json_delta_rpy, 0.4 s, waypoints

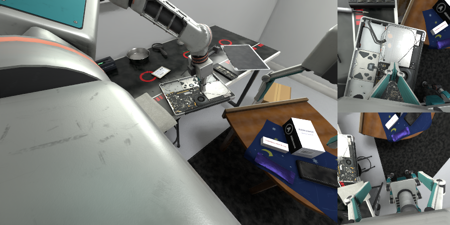R 492 47 254, 0 0 -100, 0 -100 0, 144. L 611 380 43, 27 -7 -96, -27 -96 -1, 0. Camera 160 61 510, 38 50 -78, 80 -61 0

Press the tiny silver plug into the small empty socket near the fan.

{"right": {"position": {"x": 0.2, "y": 0.0, "z": -0.3}}, "left": {"position": {"x": -1.5, "y": -1.2, "z": -3.7}, "rotation": {"roll": -1.2, "pitch": -3.4, "yaw": -0.2}}}
